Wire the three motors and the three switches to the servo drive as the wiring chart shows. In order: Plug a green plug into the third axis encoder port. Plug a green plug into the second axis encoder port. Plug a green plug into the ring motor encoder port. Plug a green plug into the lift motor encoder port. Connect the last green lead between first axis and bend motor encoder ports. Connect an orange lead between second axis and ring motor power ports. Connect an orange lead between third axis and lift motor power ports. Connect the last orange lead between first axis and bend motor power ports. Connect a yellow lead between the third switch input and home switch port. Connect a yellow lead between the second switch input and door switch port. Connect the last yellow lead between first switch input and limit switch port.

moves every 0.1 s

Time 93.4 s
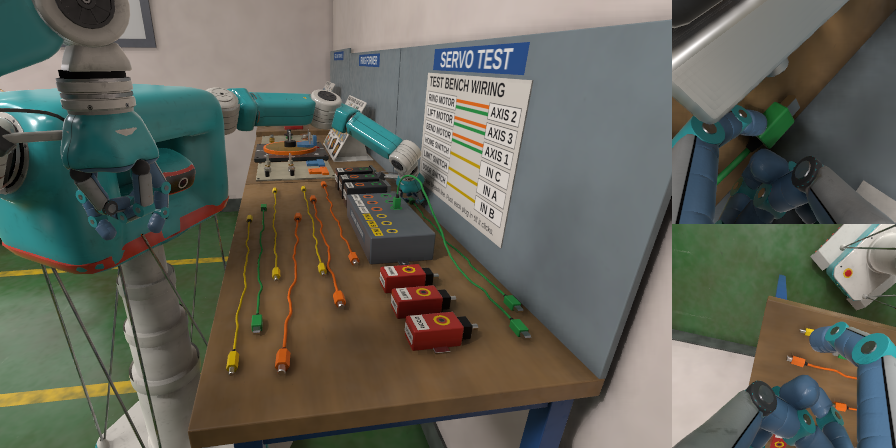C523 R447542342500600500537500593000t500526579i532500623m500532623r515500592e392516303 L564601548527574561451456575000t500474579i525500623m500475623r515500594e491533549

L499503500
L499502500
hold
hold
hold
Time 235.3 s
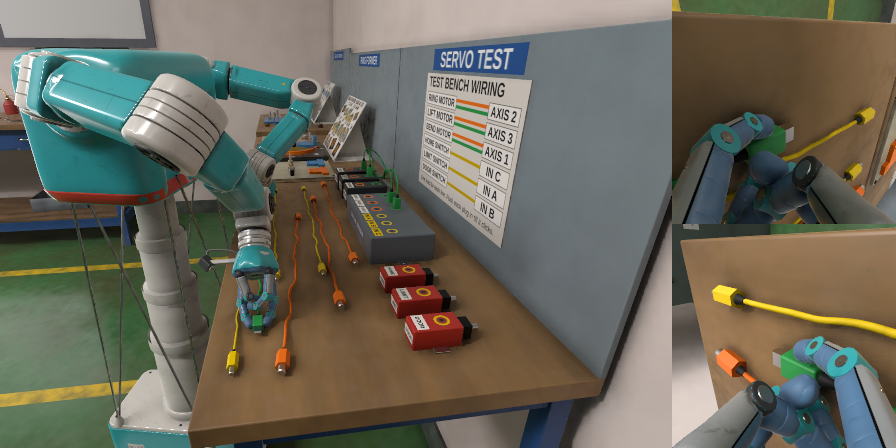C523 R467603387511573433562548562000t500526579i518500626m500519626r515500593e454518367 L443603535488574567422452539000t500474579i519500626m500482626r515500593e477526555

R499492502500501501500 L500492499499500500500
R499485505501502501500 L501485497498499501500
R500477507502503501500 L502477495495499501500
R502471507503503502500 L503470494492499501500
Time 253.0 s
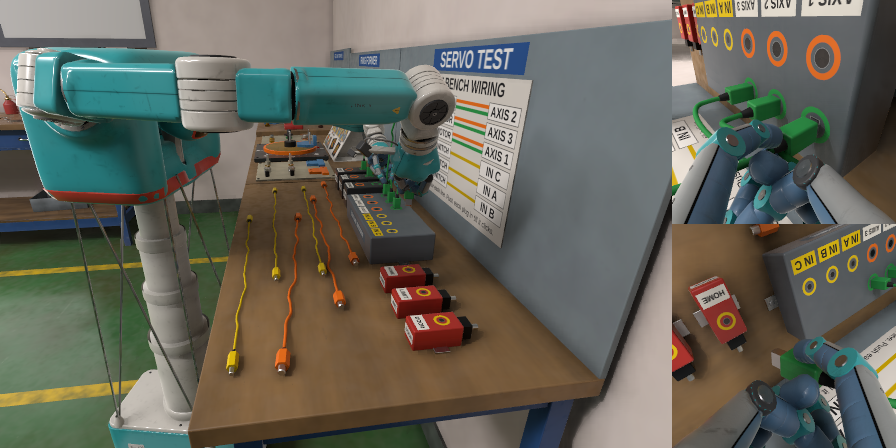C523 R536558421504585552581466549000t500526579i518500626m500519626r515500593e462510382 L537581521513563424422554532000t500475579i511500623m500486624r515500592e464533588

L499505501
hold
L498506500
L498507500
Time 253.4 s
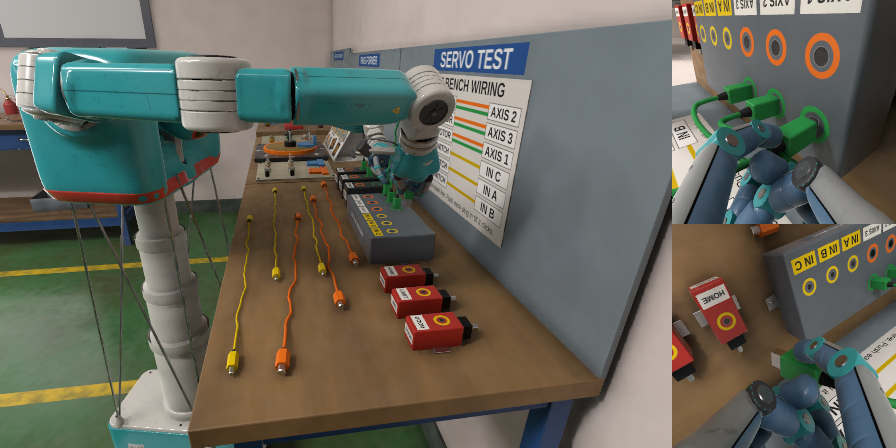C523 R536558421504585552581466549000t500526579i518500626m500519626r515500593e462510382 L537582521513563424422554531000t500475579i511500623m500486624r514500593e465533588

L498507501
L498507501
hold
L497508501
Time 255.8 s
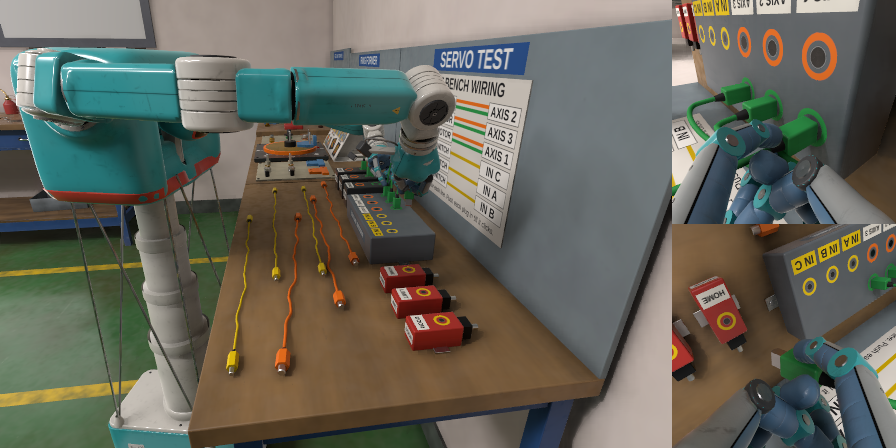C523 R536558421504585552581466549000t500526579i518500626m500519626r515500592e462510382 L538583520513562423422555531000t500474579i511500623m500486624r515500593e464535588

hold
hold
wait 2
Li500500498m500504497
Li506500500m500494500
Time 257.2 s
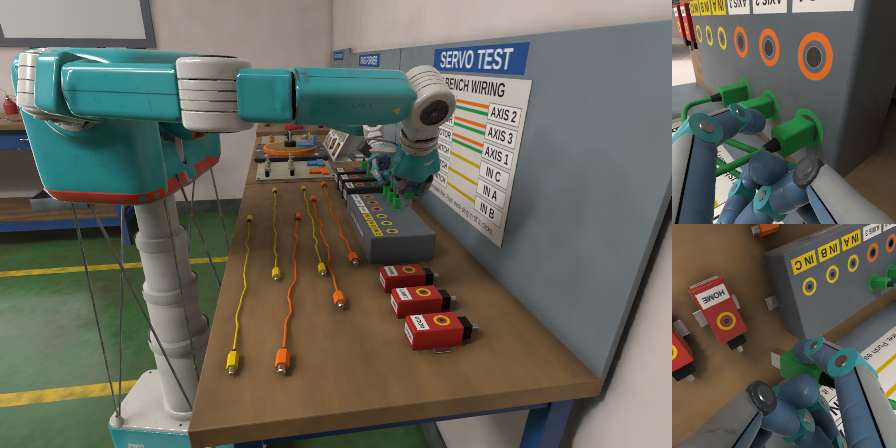C523 R536558421504585552581466549000t500526579i518500626m500519626r515500593e462510382 L538584521513563423422555531000t500474579i527500623m500472623r515500592e464535587

hold
hold
L498495505
L496491511
R498498501500501500500 L493486518
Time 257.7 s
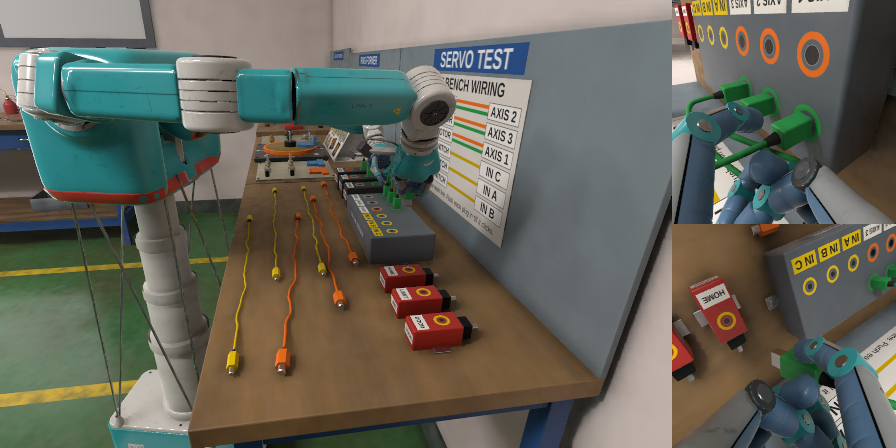C523 R536558421504585552581466549000t500526579i518500626m500519626r515500592e462510382 L537582523513563423422555531000t500474579i528500623m500472623r515500593e463534590

R497497501 L489482521
R497497501501502499500 L484478520
R497497501502504499500 L480474517
R497496501502505499500 L477472514e482481527
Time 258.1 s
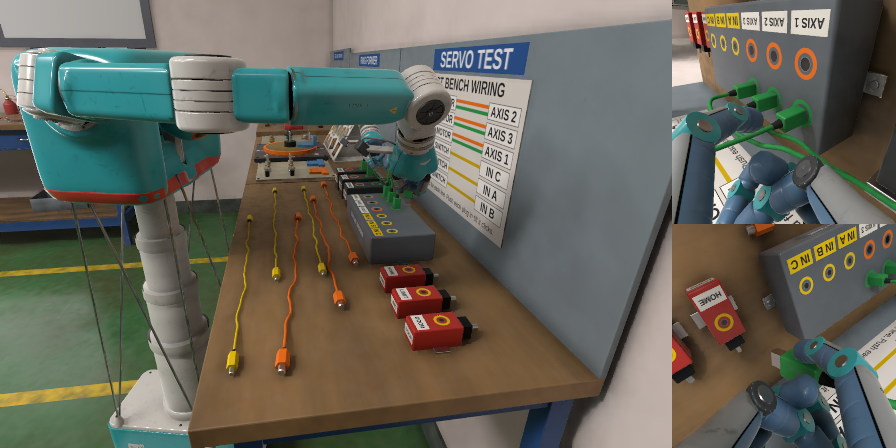C523 R536557422507585553582465545000t500526579i518500626m500519626r515500593e461510379 L531573531514563423422555531000t500474579i528500623m500472623r515500592e457528600

R497495502502505499500 L475474512
R497495502502506499500 L474477515501501500500
R496496502502507499500 L474480518504501500500
R496496502502506499500 L476484518508502500500
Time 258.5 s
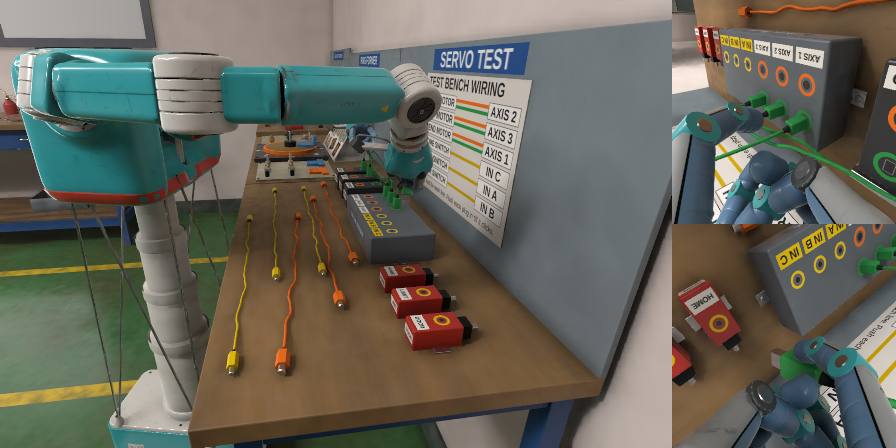C523 R535556423513583554585463536000t500526579i518500626m500519626r515500593e458509373 L520563538513565425422554533000t500474579i528500623m500472623r515500593e448520611

R496495502502505499500 L480486516512503499500
R497496501502504499500 L483489512515503500500
R498497501502503499500 L486492510515503500500
R498496501501503499500 L488492510515503500500
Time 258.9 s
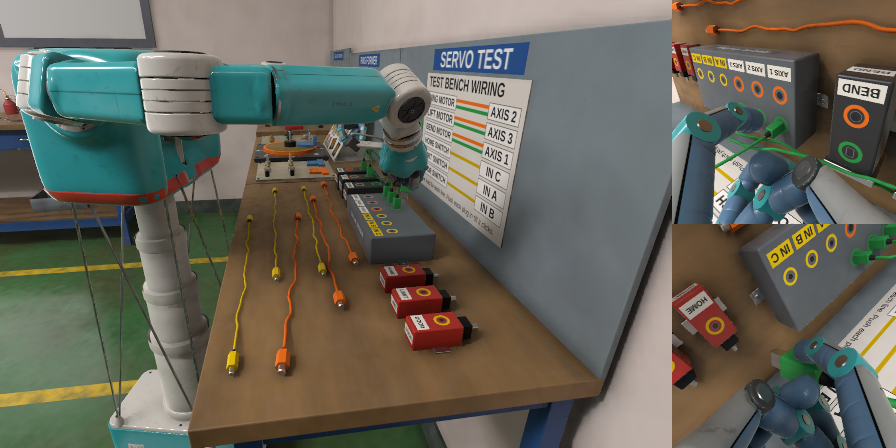C523 R534555423518581556587461530000t500526579i518500626m500518626r515500592e456509370 L512559544511579439424546546000t500474579i528500623m500472623r515500593e444511614

R498496502501503500500 L488492510515503500500e499482500
R498496502501503500500 L489493510515503500500
R498497501501503499500 L490494509515503499500
R497498500501503499500 L491496508515503499500
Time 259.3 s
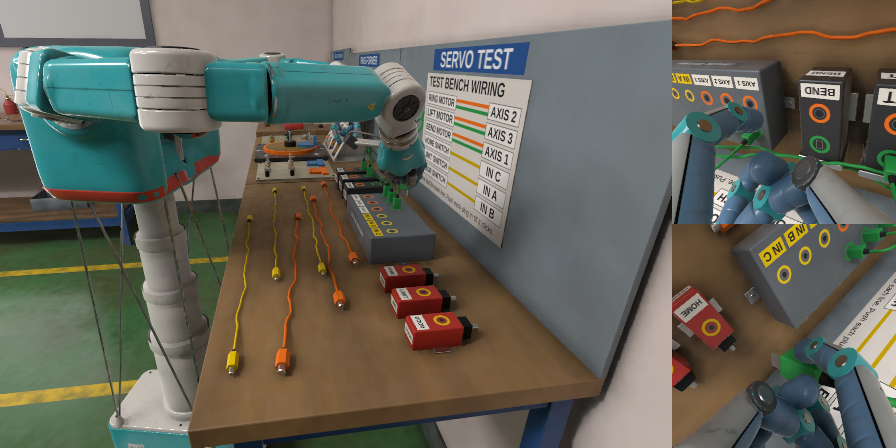C523 R533554424521580556588460525000t500526579i518500626m500519626r515500593e455508368 L508558549509590458427534559000t500474579i528500623m500472623r515500593e444504614

R497496501 L492495508515502500500
R497496501501502500500 L492495508515502500500
R498496501501503500500 L492496508515503500500
R498496501501503499500 L492497509515503500500
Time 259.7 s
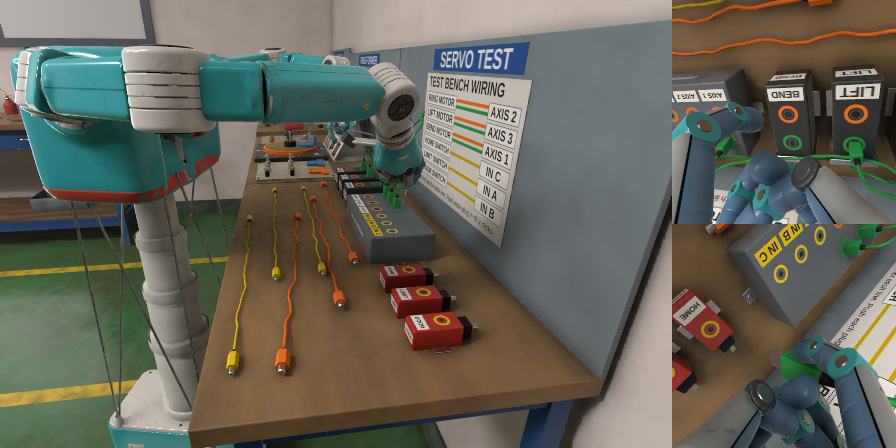C523 R533554424523580556589459521000t500526579i518500626m500518626r515500592e454508366 L504557553508598480429520568000t500474579i528500623m500472623r515500593e446501612

R498496501501503499500 L491498509515502499500
R498496501501504499500 L491498509515502499500
R497496502501504499500 L491498509515502500500
R497496501502504500500 L491498509515502500500
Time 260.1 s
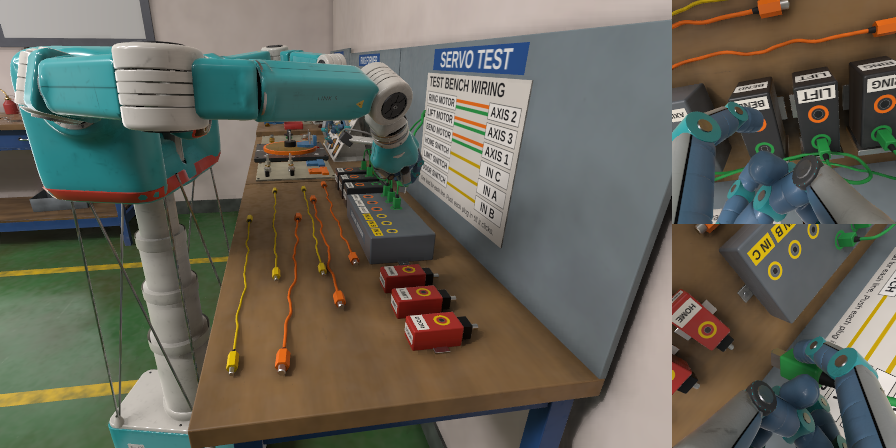C523 R532553425527578556589458516000t500526579i518500626m500518626r515500593e452507364 L501557557508600502432504573000t500474579i528500623m500472623r515500592e448499610

R498496501502504500500 L492498510515502500500
R498496502501504499500 L493499510515503500500e506494493
R497496502501504499500e497497496 L493499509515503499500
R497496501501503499500 L493500509515503499500
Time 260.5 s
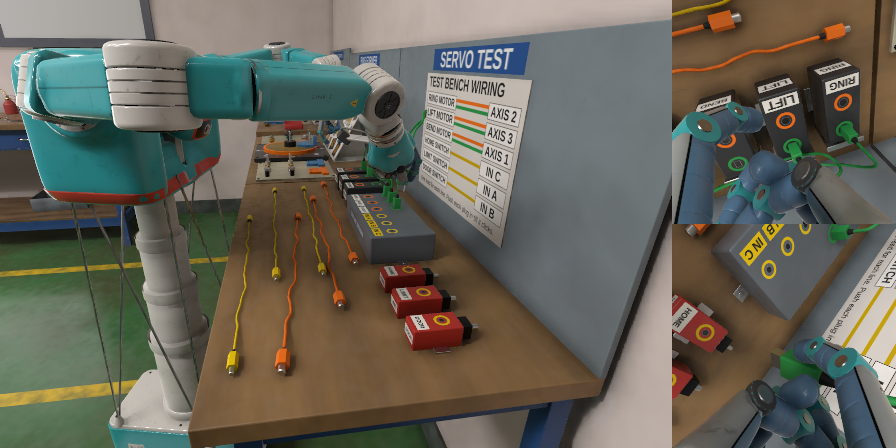C523 R532552426531577556590457509000t500526579i518500626m500518626r515500593e451506362 L498557562509597524435487575000t500474579i528500623m500472623r515500593e451497608

R498495501502503499500 L494501509515502500500
R497498502502504500500 L494503509515502500500
R498497502501504500500 L494502508515503500500
R497495501501504499500 L494502508515503500500
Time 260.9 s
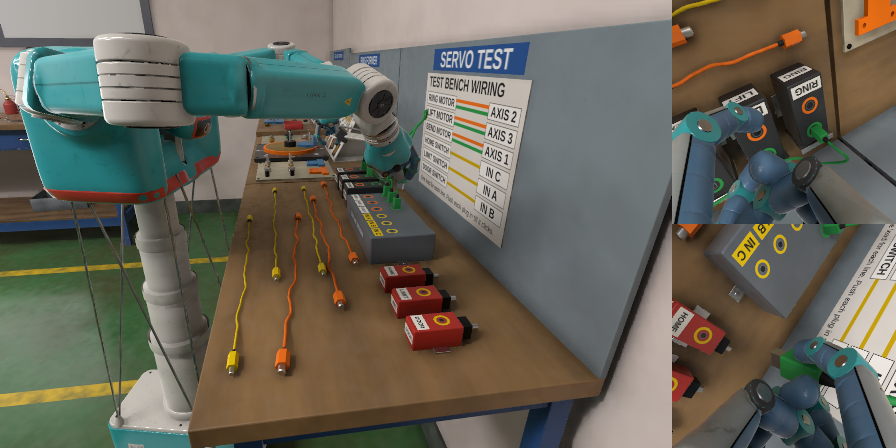C523 R531551426535576556590456503000t500526579i518500626m500518626r515500592e450505361 L496558567510589545438470572000t500474579i528500623m500472623r515500593e454497604

R497495501501504499500 L494502508515503499500
R497496502501503499500 L495502507514503499500e509495489
R498497501501502499500 L496503506512502500500e508491489
R498497500501502500500 L497502504509501500500e507493490
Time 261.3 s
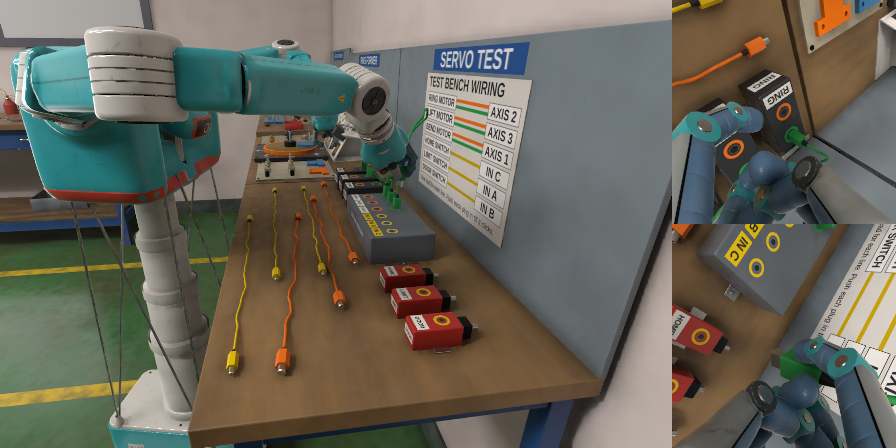C523 R530550427538574555589455498000t500526579i518500626m500518626r515500593e448504360 L494560570513577562440456567000t500474579i528500623m500472623r515500592e458496600

R498497500501502500500 L497501504507501500500
hold
hold
R499498501 L499498500500500500500
hold
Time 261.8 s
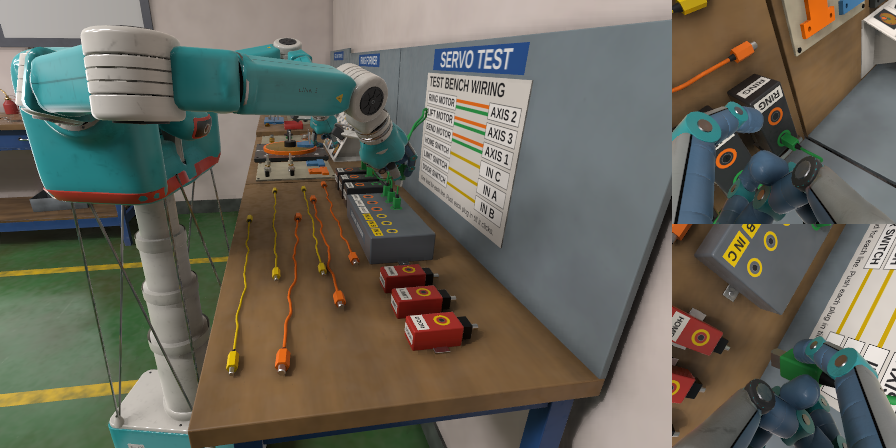C523 R530550427539574555589455496000t500526579i518500626m500518626r515500592e448504359 L493560571514573567441452565000t500474579i528500623m500472623r515500593e460495598

hold
hold
hold
B500500502
B500500508
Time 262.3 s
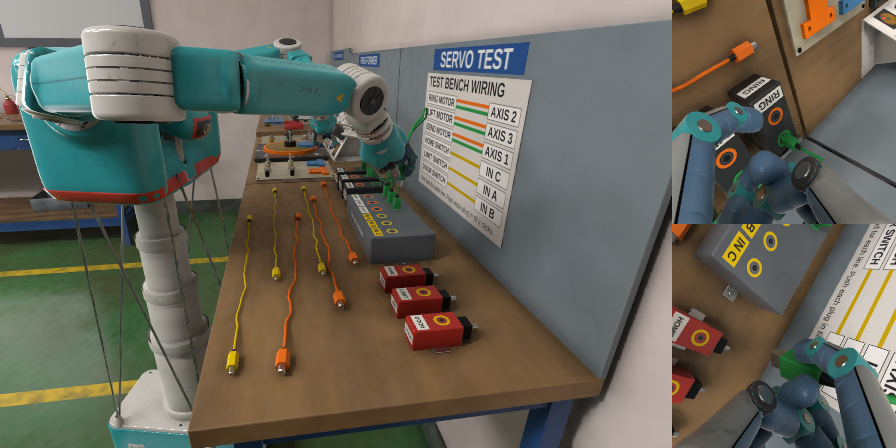C523 R530550427539574555589455496000t500526579i518500626m500518626r515500593e448504359 L493560571513573567441452565000t500474578i528500623m500472623r515500593e460495598

B499500519
B499500532
B499501542
R500499501 L499500501 B498503550
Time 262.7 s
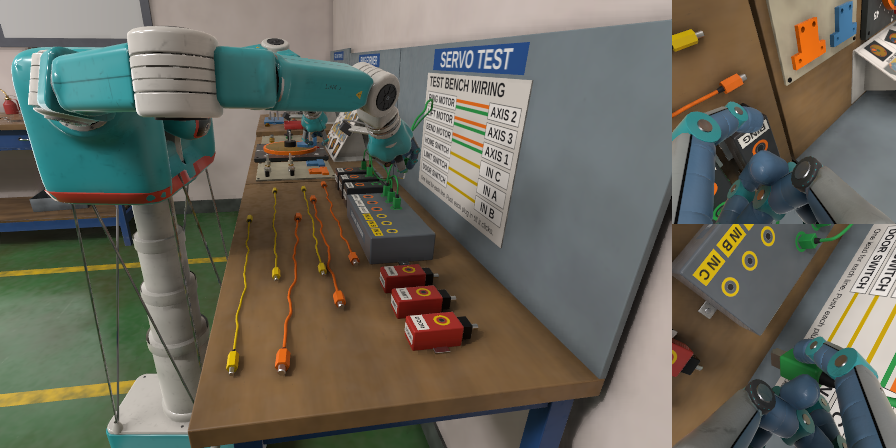C523 R534550441534574559589455506000t500526579i518500626m500518626r515500592e458504364 L483560581507573568435452558000t500474579i528500623m500472623r515500593e449495603

R501499501 L500500501 B498504558
R500498501 L499498501 B498506565
B498508570
B498511574
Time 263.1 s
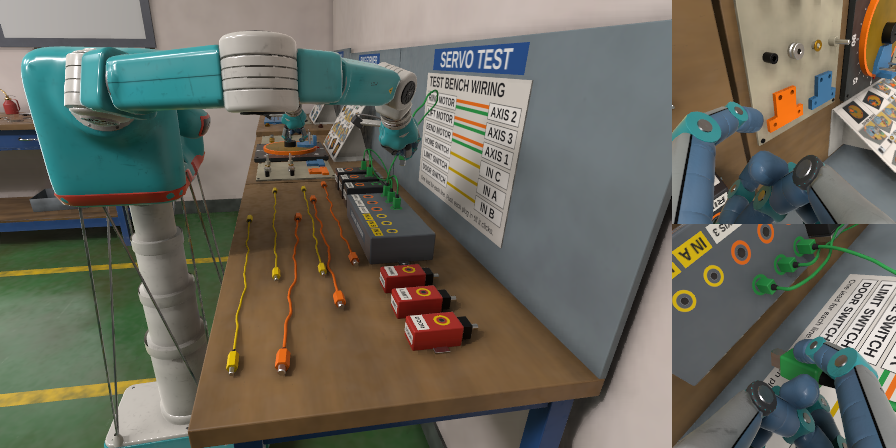C523 R539550470521574564586455523000t500526579i518500626m500518626r515500593e478504378 L460560596493573568424452544000t500474579i528500623m500472623r515500592e424495611

R500499501 B498513577
L499499501 B497515577
R499498500 B497518575
L499498499 B498521574
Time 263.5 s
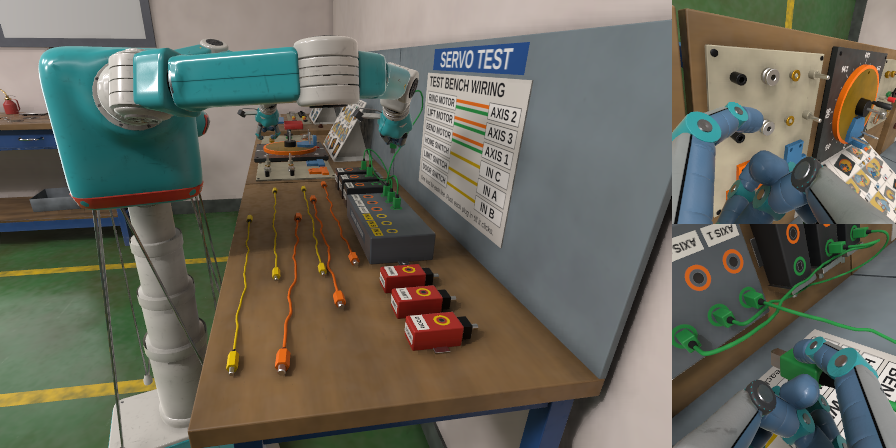C523 R537550502506574567579455542000t500526579i518500626m500518626r515500593e498504399 L432560608478573565416452526000t500474579i528500623m500472623r515500593e393495614

B499524570
B500526565
B501528559
B503530549
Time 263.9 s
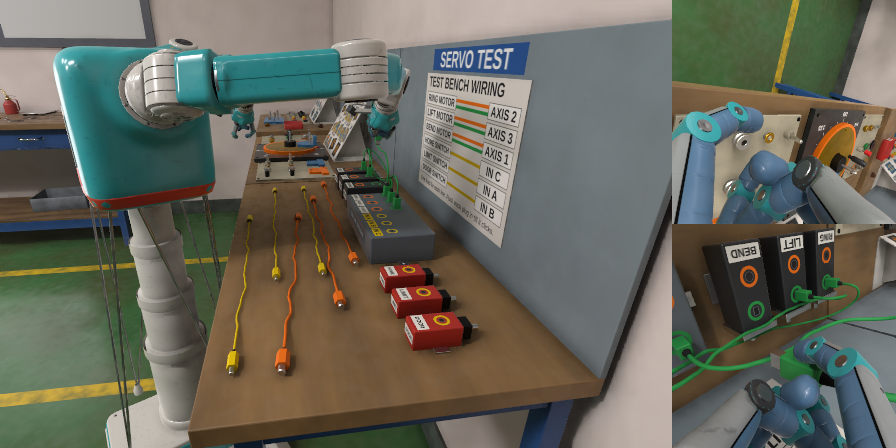C523 R530550528494574567570455556000t500526579i518500626m500518626r515500592e511504420 L408560613467573560413452511000t500474579i528500623m500472623r515500592e367495612

B503532535
R500499500 L501499501 B503534517
R501498496 B503534509
R498497497 L499497498
